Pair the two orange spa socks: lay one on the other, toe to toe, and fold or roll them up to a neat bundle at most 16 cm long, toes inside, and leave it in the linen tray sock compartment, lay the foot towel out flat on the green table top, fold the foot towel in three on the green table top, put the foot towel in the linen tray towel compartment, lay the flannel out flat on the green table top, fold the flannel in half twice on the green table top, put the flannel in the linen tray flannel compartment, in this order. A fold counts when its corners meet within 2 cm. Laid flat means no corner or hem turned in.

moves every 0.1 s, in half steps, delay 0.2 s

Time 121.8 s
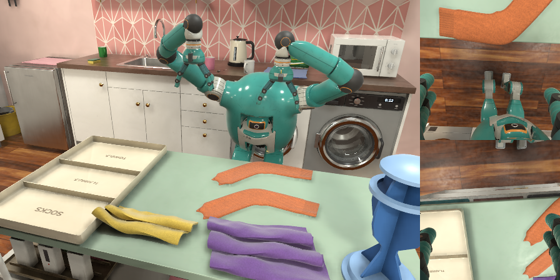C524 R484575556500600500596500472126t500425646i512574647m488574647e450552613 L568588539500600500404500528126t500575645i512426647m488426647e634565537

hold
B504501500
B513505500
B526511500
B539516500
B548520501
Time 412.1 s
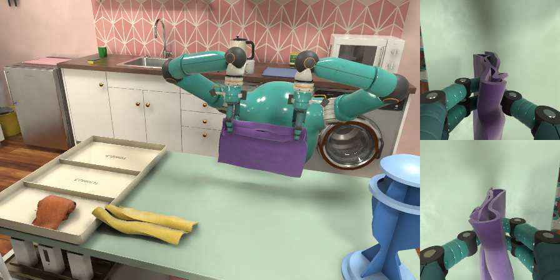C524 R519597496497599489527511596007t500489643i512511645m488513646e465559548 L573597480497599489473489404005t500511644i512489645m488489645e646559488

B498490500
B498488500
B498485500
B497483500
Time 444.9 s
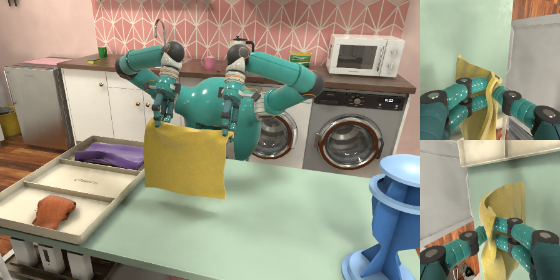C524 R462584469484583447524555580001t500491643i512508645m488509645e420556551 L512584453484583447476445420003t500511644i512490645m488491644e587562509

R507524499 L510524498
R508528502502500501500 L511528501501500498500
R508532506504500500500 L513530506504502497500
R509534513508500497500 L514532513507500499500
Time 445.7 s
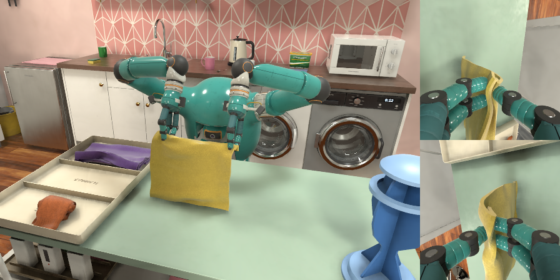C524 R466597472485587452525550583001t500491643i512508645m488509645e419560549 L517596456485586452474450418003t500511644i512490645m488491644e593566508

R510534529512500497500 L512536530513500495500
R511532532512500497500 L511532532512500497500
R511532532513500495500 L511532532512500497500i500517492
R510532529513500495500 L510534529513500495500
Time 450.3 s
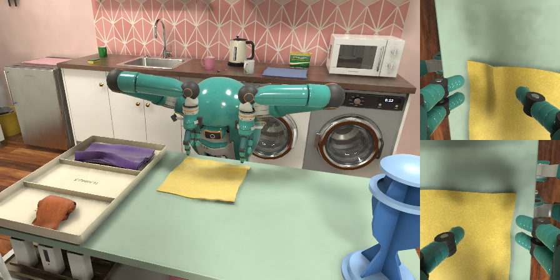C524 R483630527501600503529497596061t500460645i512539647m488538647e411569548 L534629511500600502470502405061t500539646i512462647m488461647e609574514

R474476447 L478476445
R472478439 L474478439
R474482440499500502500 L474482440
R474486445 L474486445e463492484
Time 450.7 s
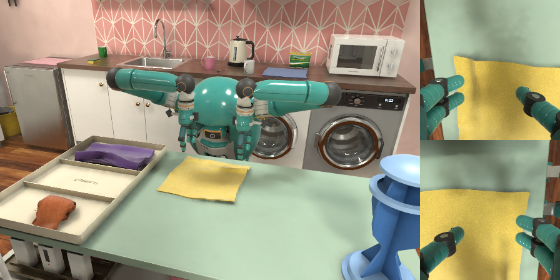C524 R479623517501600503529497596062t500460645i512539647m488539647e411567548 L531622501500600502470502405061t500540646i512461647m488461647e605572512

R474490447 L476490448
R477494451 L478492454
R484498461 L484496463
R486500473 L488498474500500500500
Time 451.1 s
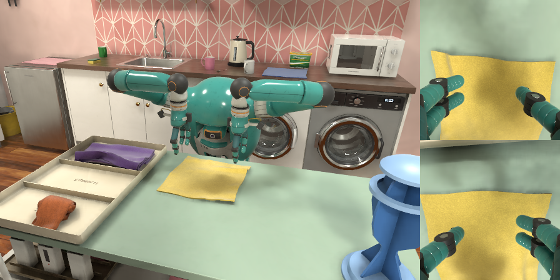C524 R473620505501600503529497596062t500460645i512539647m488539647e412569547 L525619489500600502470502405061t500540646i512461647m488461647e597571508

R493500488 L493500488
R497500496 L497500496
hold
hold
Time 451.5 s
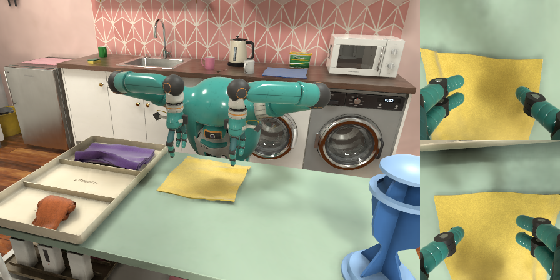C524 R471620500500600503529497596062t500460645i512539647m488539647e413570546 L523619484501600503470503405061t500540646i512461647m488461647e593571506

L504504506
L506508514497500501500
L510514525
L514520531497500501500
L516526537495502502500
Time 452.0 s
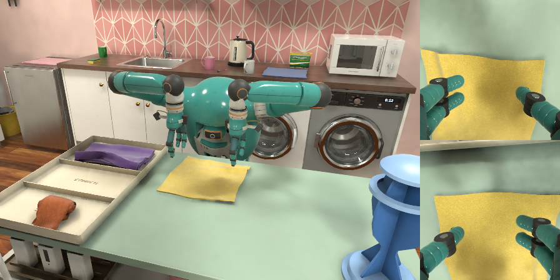C524 R471620500500600503529497596062t500460645i512539647m488539647e413570546 L524620486500600502470502405061t500540646i512461647m488461647e594571507

L516530541495502502500
L516532544497502501500
L516532539497502501500
L517536537495502502500
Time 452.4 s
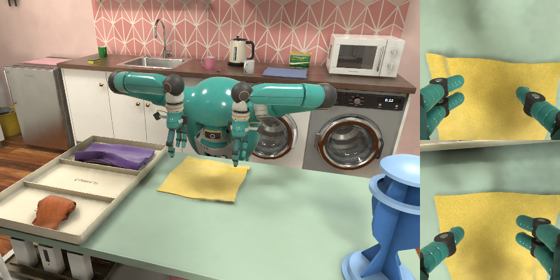C524 R471620500500600503529497596062t500460645i512539647m488539647e413570546 L527625494499600498469498405061t500540646i512461647m488461647e600573509

L516538539495500502500e524504514
L515540538496500503500
L510540534496502503500
L507542526497502501500
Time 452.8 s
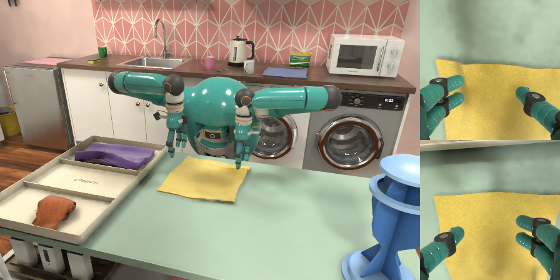C524 R471620500500600503529497596062t500460645i512539647m488539647e413570546 L531633502498600494468494405061t500540646i512461647m488461647e606574512

L506538516497502501500
L503530508497500501500
L501522503497500501500
L501512503
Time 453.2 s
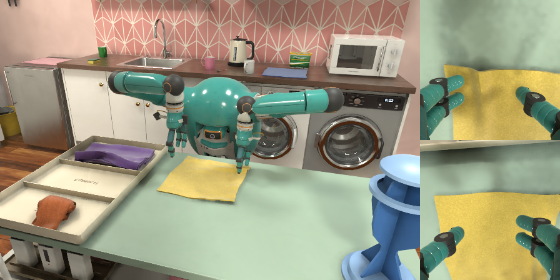C524 R471620500500600503529497596062t500460645i512539647m488539647e413570546 L532642508497600492467491406061t500540646i512461647m488461647e608577512

L504504506
L506504510i500499500
L507504512
L506504514i500497500
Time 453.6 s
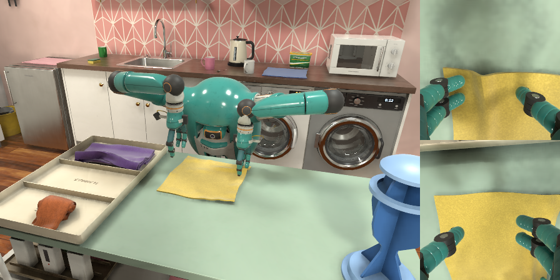C524 R471620500500600503529497596062t500460645i512539647m488539647e413570546 L533644509496599491467490406060t500540646i512463646m488462646e609578512

L506504514m500497500
L505504512i500496501
L505502509i500495501m500496501
L504496506
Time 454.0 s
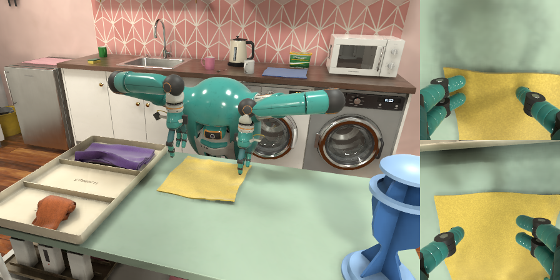C524 R471620500500600503529497596062t500460645i512539647m488539647e413570546 L534644511496599491467490406059t500540646i512463646m488463646e610578513

L503488504m500496501
L501478498i500496500
L499470493i500500499m500499500
L492466485503500499500i500502500m500501500e493482501
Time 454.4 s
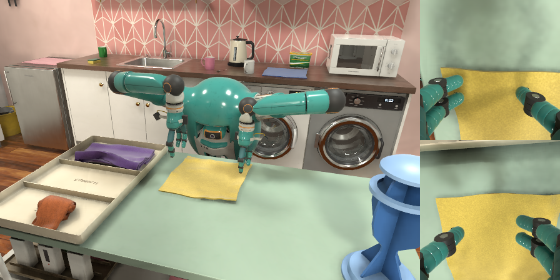C524 R471620500500600503529497596062t500460645i512539647m488539647e413570546 L534643513497600491467490406063t500540646i512460647m488460647e610577514

L485464475505498498500
L482468469505498498500m500502499
L482472464505498498500i500501500
L481474462505498498500m500501500
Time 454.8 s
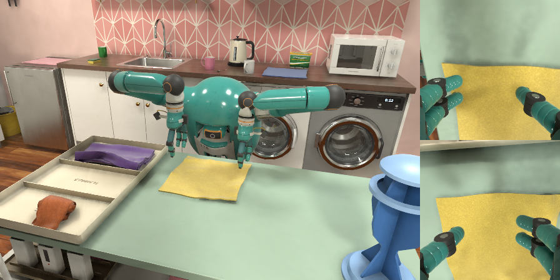C524 R471619500500600502529498596062t500460645i512539647m488539647e413570546 L533636510497600492468492406063t500540646i512460647m488460647e609574514

L483478463505498498500
L483480463505498498500
L484482463506498496500
L484486463505498498500
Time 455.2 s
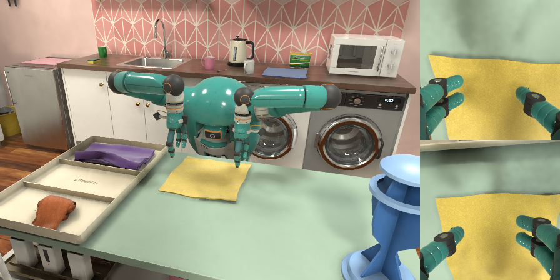C524 R471620500500600503529497596062t500460645i512539647m488539647e413570546 L529630502499600497469497405062t500540646i512461647m488461647e604573511

L487490467
L490494475503500499500
L494496481
L496498489
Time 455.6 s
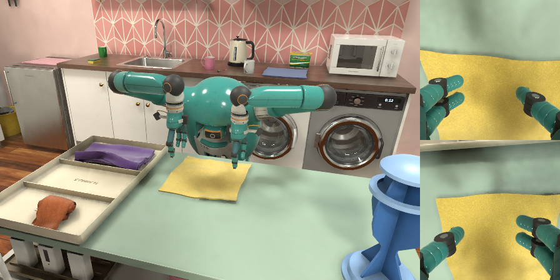C524 R471620500500600503529497596062t500460645i512539647m488539647e413570546 L526627494500600501470501405062t500540646i512461647m488461647e599573508

L499500497500500500500
hold
L500500500
Rt500501500i500499500m500499500 L500500500t500499500
R503506504 L500504500i500501500m500501500
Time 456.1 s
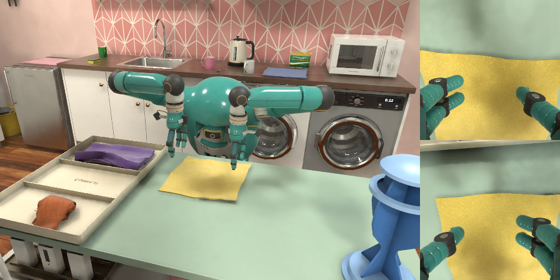C524 R471620500500600503529497596062t500460645i512539647m488539647e413570546 L525627492500600502470502405062t500540646i512461647m488461647e597574507

R505514507 L501510503500498500500t500498500i500503500m500503500e501496503
R507526512500498500500t500505500i500496500m500496500 L500518504t500495499i500504499m500504499
R507534517t500503500 L499522506500498500500t500497500i500503500m500503500
R506540519500498500500t500505499i500496499m500496499 L497530505500498500500t500495500i500504500m500504500
R506542519500496500500t500512498i500490499m500490499 L500532504500496500500t500489498i500508499m500509499
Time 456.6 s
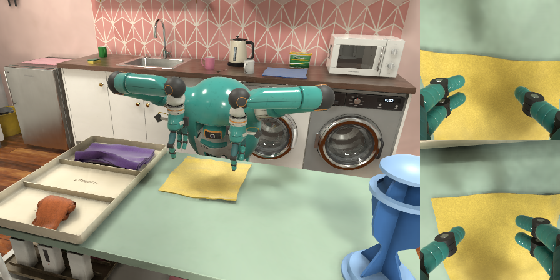C524 R472623502500600503528498596059t500462645i512538647m488538647e412571546 L525629492501600502471502404057t500537646i512463647m488463647e597573507

R506544516t500502500i500498500m500498500 L501532503t500498500i500501500m500501500
R505546512500498500500t500507499i500494499m500494499 L501532503500498500500t500502500i500501500m500499500
R505546509t500496501i500502500m500502500 L501534503500498500500i500499501m500498501
R502546505t500496501e497514496 L501534503
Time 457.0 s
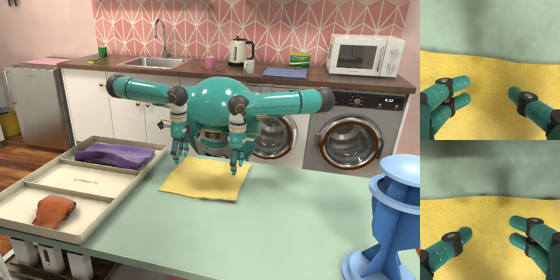C524 R473632506500600502527498596042t500471644i512530646m488530646e410575545 L525635493500600502473502404043t500529645i512469646m488470646e598576506

R501542503i500503501m500503501 L500532500
R502536501 L500526500
R500530500 L500520500
R500522500 L500514500
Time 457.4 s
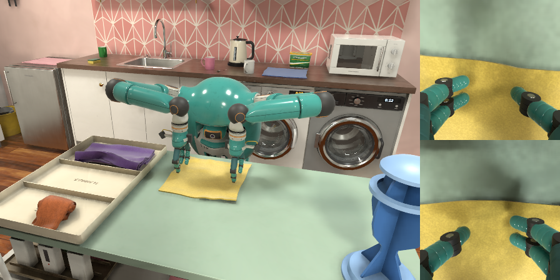C524 R474641507500600502526498596047t500467645i512532646m488532646e409578544 L525643493500600502474502404049t500533645i512467647m488467647e598579505

L500508500
Lt500498501i500503500m500503500
R498508499t500507499i500495499m500495499 Lt500493499i500506499m500506499
Rt500515497i500489498m500489498 Lt500485496i500512497m500512497
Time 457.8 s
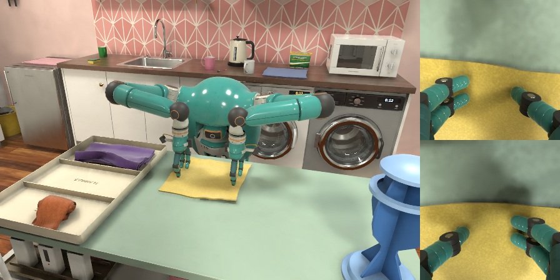C524 R474645507500600502526498597049t500467645i512532647m488532647e409580544 L525645494500600502474502404049t500534645i512468647m488468647e598580505

Rt500524493i500482496m500482496 L500506500t500476492i500519495m500519495
Rt500525491i500480495m500480495 Lt500476492i500520495m500520495
Rt500518494i500483496m500483496 L498502499i500515496m500515496
R500502500501500498500t500507499i500491499m500491499 Lt500493499i500508499m500509499
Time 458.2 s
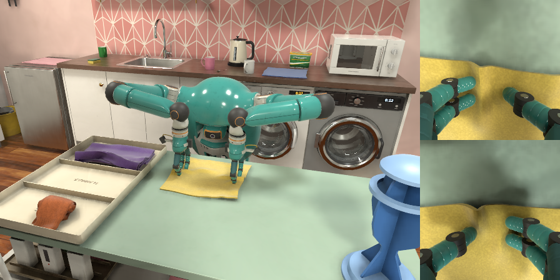C524 R474645507500600502526498597026t500480642i512523645m488523645e409580544 L525646494500600502474502404024t500519642i512478644m488479644e598580505

Rt500501502i500496500m500496500 Lt500500502i500503501m500504500
Rt500499503i500498501m500498501 L500502500503500499500t500502503i500500502m500502501
R498504499502500501500t500498502i500499501m500499501 L500502500t500503503m500501501
Rt500500502i500498501m500498501 Lt500501502i500501501m500502500
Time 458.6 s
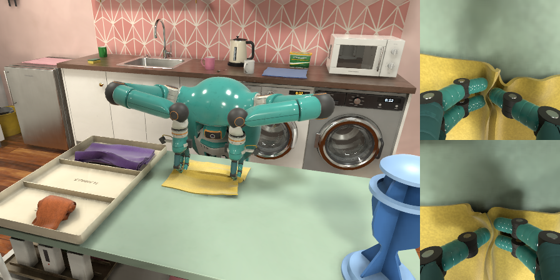C524 R474646507501600503526497597004t500492640i512512643m488512643e409581544 L525646494500600502474502404002t500508639i512489643m488488643e598580505

R500504500503500499500t500502500i500496500m500496500 Lt500498500i500502500m500504499
Rt500505499i500495499m500494499 Lt500495499i500504499m500506499
R500506500500500500500t500511496i500490497m500490497 Lt500489496i500509497m500511497
R500506500497500501500t500510497i500491497 L500504500497500501500i500509497
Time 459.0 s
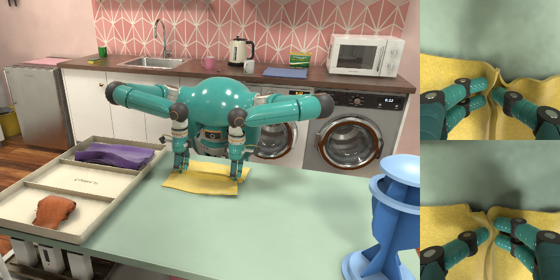C524 R474645507501600504526496596004t500490642i512512645m488512645e409581544 L525645494501600503474503404004t500510642i512490644m488489644e597580505

Rt500516492i500485494m500485494 Lt500484493i500513495m500515494
Rt500517491i500484493m500484493 Lt500483491i500514494m500516493
Ri500485494 L501504498t500483491i500514494
Rt500518490i500485493m500483492 Lt500483491i500515494m500517493
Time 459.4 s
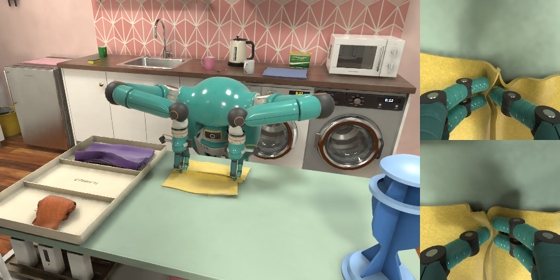C524 R474645507501600503526497597002t500492642i512510645m488511645e409581544 L525645494500600502474502404001t500508642i512491644m488490645e598580505

Ri500484493
Lt500482490i500515493
Lm500517492
Li500515493
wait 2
R499500497 L501498498
R499494497 L501492498e498490504
R501486498 L501484498
R500476500 L501474498
R500466500t500519490 L501468498
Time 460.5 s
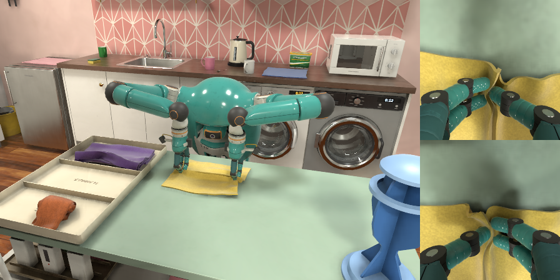C524 R474645507501600503526497597000t500492642i512509645m488510645e409580544 L525645494500600502474502404000t500508642i512492645m488490645e598579505

R500462500 L501466498m500518492
R501460498 L502462496
R500458496499500502500i500484493m500483493 L503456495
R499458493496500503500 L502456492497500501500
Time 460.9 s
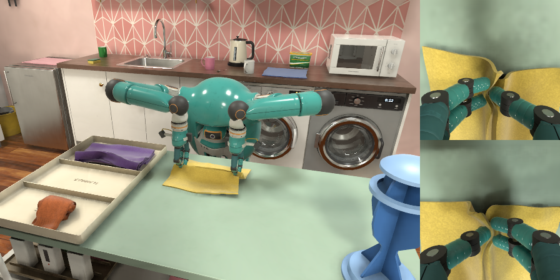C524 R474638507501600503526497597000t500493643i512509645m488510645e409578545 L525638493500600502474502404000t500508642i512493645m488490645e598577506

R497458488495500502500t500519489m500483492e505474507 L498458490496500500500
R496458485493500501500t500520489i500484492m500482492 L496458485493500501500
R497458483492500503500 L495458482490500502500
R497460479492500503500 L497460479490500502500
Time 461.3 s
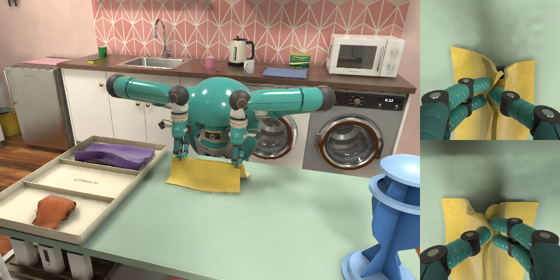C524 R474629505500600500526500597000t500492643i512508645m488509645e411573546 L525629492500600500474500403000t500508642i512493645m488490645e598574507

R497460479492500503500 L498462477493500501500
R495462478492500503500 L494464475492500503500
R494466475492500503500 L493466474492500503500
R494466471490500502500 L491468473492500503500
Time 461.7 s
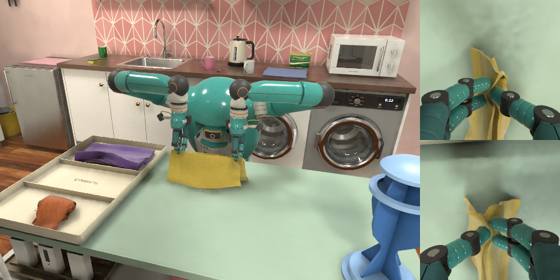C524 R473620501498600494526506596000t500492643i512508645m488509646e412569546 L524620487498600494474494404000t500508642i512493644m488490645e597571508

R493470470490500502500 L490470471490500502500
R493474470492500503500 L490472471490500502500
R493476472492500503500 L492474471493500501500e488486503
R494480475 L494478475495500502500
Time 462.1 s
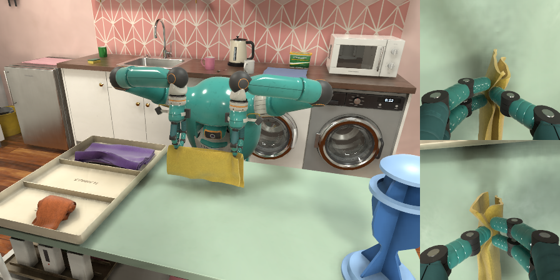C524 R472613495497599488526512596000t500492643i512508645m488509646e414566547 L522613481497599488474487404000t500508642i512493644m488490645e595569508

R493484479495500502500i500484492 L495482478495500502500
R495488482 L496488480495500502500
R495492487497500501500 L498492486
hold
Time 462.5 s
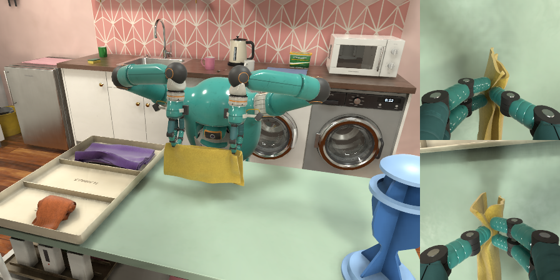C524 R470608489495599484526517595000t500492643i512508645m488509646e417565546 L521608475495599484474483405000t500508642i512493644m488490645e592567508

hold
hold
hold
hold
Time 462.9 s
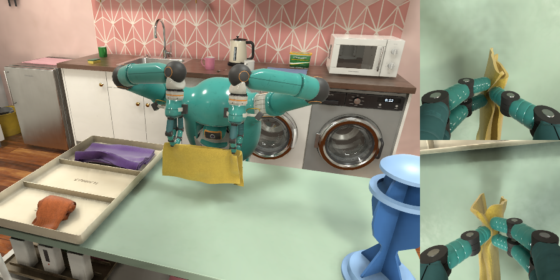C524 R470607487495598483526518595000t500492643i512508645m488509646e417565546 L521607473495598482474482405000t500508642i512493644m488490645e592567508

hold
hold
hold
hold
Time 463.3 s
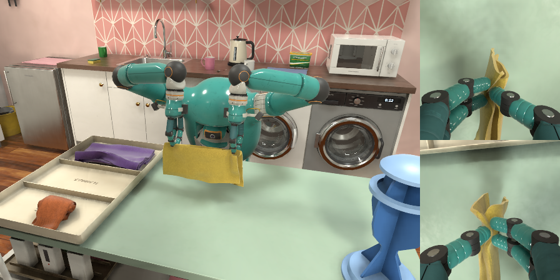C524 R470607487495598482526518595000t500492643i512508645m488509646e417565546 L521607473495598482474481405000t500508642i512493644m488490645e592567508

hold
hold
hold
hold
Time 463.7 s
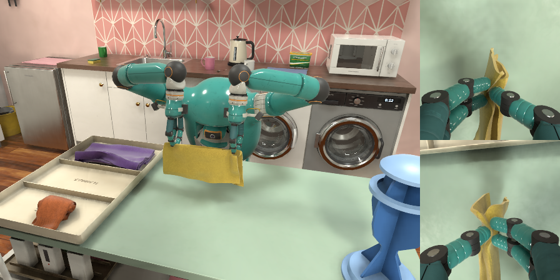C524 R470607487495598483526518595000t500492643i512508645m488509646e417565546 L521607473495598482474481405000t500508642i512493644m488490645e592567508

hold
hold
hold
hold
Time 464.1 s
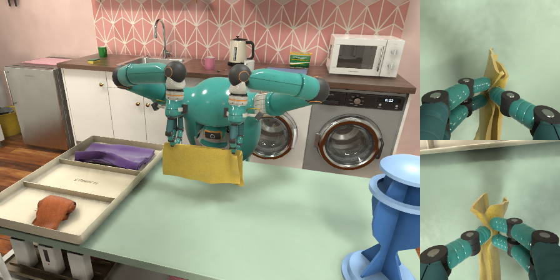C524 R470607487495598483526518595000t500492643i512508645m488509646e417565546 L521607473495598482474481405000t500508642i512493644m488491645e592567508

hold
hold
hold
hold
hold
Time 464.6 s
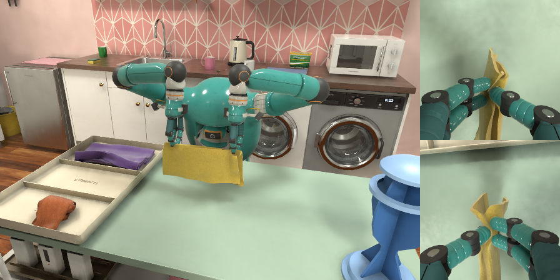C524 R470607487495598483526518595000t500492643i512508645m488509646e417565546 L521607473495598482474481405000t500508642i512493644m488491645e592567508

hold
R497500501500502500500 L495500496500502500500
R495500502500506500500 L491500491500506500500
R493500505500512500500 L485502486500512500500
R491500509500514500500 L481502484500516500500
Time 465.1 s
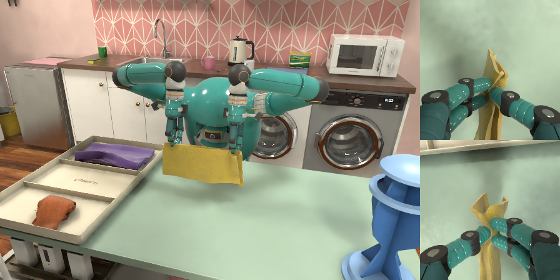C524 R469607487495598483527518595000t500492643i512508645m488509646e417565546 L520607473495598482473482405000t500508642i512493644m488491645e592567508

R488502510500518500500e493490510 L477502480500518500500
R488502512500522500500i500484492 L475502479500520500500
R491502513500522500500 L473504478498522499500
R495504515500522500500 L475504479497522501500
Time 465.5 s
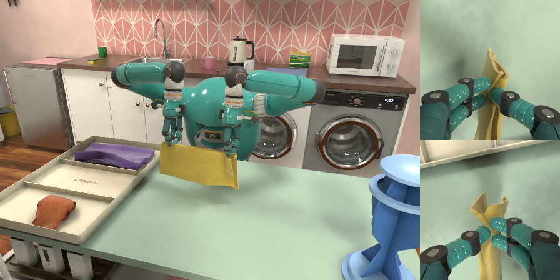C524 R467608489493598483538518591000t500492643i512508645m488509646e416564547 L516607469493598484462482409000t500508642i512493644m488491645e588567506

R497504516500522500500 L476504481499522502500
R499506520500522500500 L477506484500522500500t500482490
R501506521500522500500 L478508485500522500500
R502508519500522500500 L480510486500522500500i500515493
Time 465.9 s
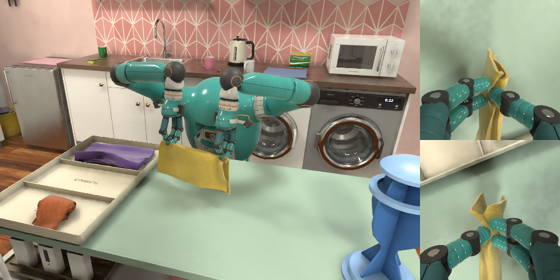C524 R466608493490598485552518583000t500492643i512508645m488509645e415563549 L510608464490598484447481417000t500507642i512493644m488491645e583569504

R504512520500522500500 L479512488500522500500
R506516519500522500500 L479514488499522502500
R507516517500520500500 L482516491499520502500
R506514514500516500500 L487514494500516500500t500482490
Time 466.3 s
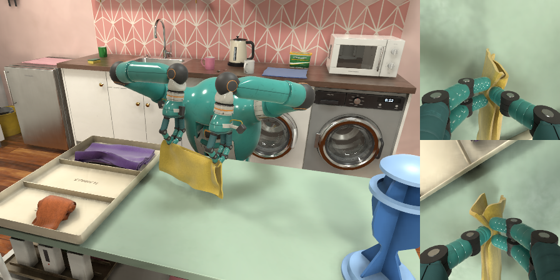C524 R466611497488598486565519573000t500492643i512507645m488509645e414562550 L505611462488598487434482427000t500507642i512493645m488491645e578571502

R505512512502512501500 L491510496500512500500
R505508509502510501500 L493508496500508500500
R505506507 L498508499498504499500
R504506506 L503508504
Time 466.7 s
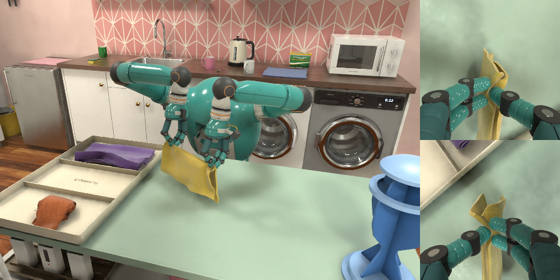C524 R468614500486598488573519566000t500493643i512507645m488509645e414562550 L503613460486598488426481435000t500507642i512493645m488491645e576573500

R505510507 L508508506500500500500
R507512508 L510510507
R509516509 L510514507
R512518508 L513518506
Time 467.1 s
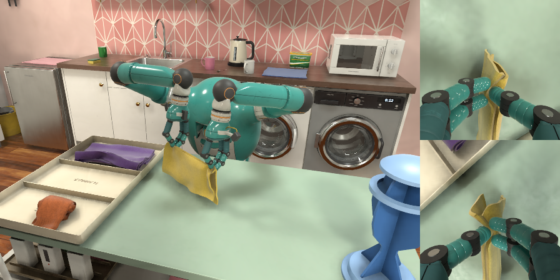C524 R469615501486598488574519565000t500493643i512507645m488509645e415562549 L504615461486598488426481436000t500507642i512493645m488491645e577573500

R515522505 L518520504
R519524503 L521524503
R523526502 L522524504
R524526505 L522524506
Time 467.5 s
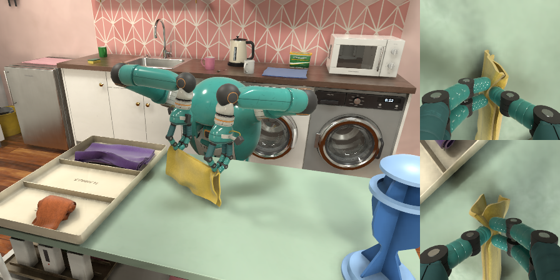C524 R472620503486598488574519565000t500493643i512507645m488509645e415563548 L507619462486598488426481436000t500507642i512493645m488491645e581575500

R522524511497500501500 L522524511499500502500
R519524516496500503500e511496496 L520526514497502505500e538504509
R518524518496500505500 L521526517495502506500
R518524518496500505500 L520526519496500505500
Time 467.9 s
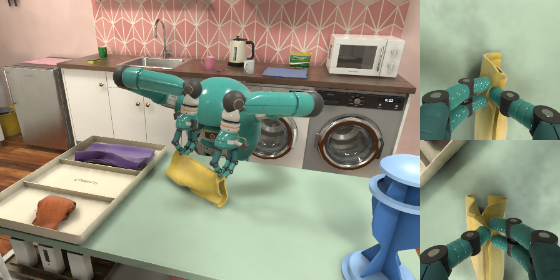C524 R477625504485598487574520565000t500493643i512507645m488509645e418565545 L511625464485598487426480436000t500507642i512493645m488491645e586577501

R520524519496500505500 L520524519496500505500
R520524519496500505500 L520522519496500505500
R522522519495500506500 L523522518495500506500
R523524520495500506500 L523522518496500507500
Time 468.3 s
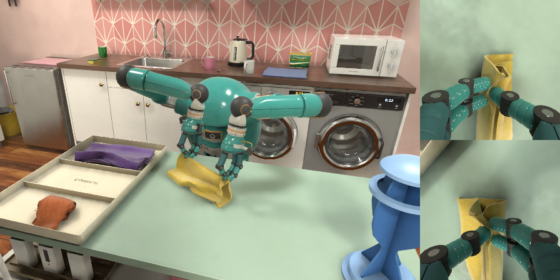C524 R481630508481597484573525564000t500493643i512507645m488508645e422564544 L515630468481597483427475437000t500507642i512493645m488491645e595579504

R524522519495500506500 L523522518497500505500
R523520518496502505500 L522522519496500505500
R522516519496502505500t500521488 L523520520496500505500
R521514521496500505500 L525518521495500506500
